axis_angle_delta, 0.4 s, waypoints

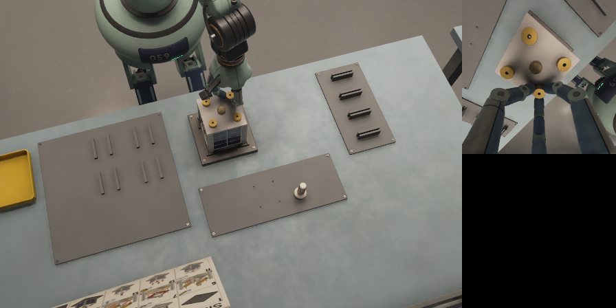R 351 113 134, 0 0 -100, -99 -11 0, 17, tips 0 -16 147, 15 9 147, -15 9 147. Base. Camera 934 -64 1136, -39 12 -91, 29 96 0

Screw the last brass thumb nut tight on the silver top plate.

position: 0.1 0.1 0.0; rotation: 0.00 0.00 -1.00 34.9; gripper: 0.0; thumb: 0.0 0.6 -0.4; index: -1.1 -0.6 -0.6; middle: 1.1 -0.7 -0.6
base: 0.0 0.0 0.0
